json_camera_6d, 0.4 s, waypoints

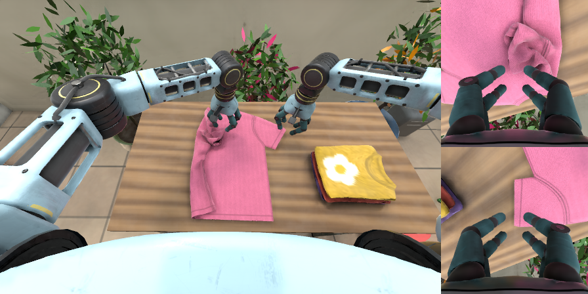R 241 -76 614, 0 49 87, -85 -46 26, 27, tips 18 -22 131, 19 22 131, -19 22 131, -19 -22 131. L 12 -88 632, -1 49 87, -91 -37 20, 28, tips 19 22 131, 19 -22 131, -19 -22 131, -19 22 131. Base. Head 0 60. Camera 567, 0 -49 -87
{"right": {"position": [0.241, -0.076, 0.614], "rotation": [-0.529, 0.739, -0.417, -0.849, -0.462, 0.257], "gripper": 0.027, "thumb": [0.018, -0.022, 0.131], "index": [0.019, 0.022, 0.131], "middle": [-0.019, 0.022, 0.131], "ring": [-0.019, -0.022, 0.131]}, "left": {"position": [0.012, -0.088, 0.632], "rotation": [-0.424, 0.785, -0.451, -0.906, -0.373, 0.202], "gripper": 0.028, "thumb": [0.019, 0.022, 0.131], "index": [0.019, -0.022, 0.131], "middle": [-0.019, -0.022, 0.131], "ring": [-0.019, 0.022, 0.131]}, "base": [0.000, 0.000, 0.000], "head": [0.001, 1.051]}

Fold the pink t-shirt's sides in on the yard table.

{"right": {"position": [0.242, -0.076, 0.614], "rotation": [-0.529, 0.739, -0.417, -0.849, -0.462, 0.257], "gripper": 0.027, "thumb": [0.018, -0.022, 0.131], "index": [0.019, 0.022, 0.131], "middle": [-0.019, 0.022, 0.131], "ring": [-0.019, -0.022, 0.131]}, "left": {"position": [0.012, -0.091, 0.633], "rotation": [-0.416, 0.796, -0.439, -0.909, -0.360, 0.208], "gripper": 0.024, "thumb": [0.019, 0.020, 0.130], "index": [0.019, -0.018, 0.130], "middle": [-0.019, -0.018, 0.130], "ring": [-0.019, 0.018, 0.130]}, "base": [0.000, 0.000, 0.000], "head": [0.000, 1.050]}
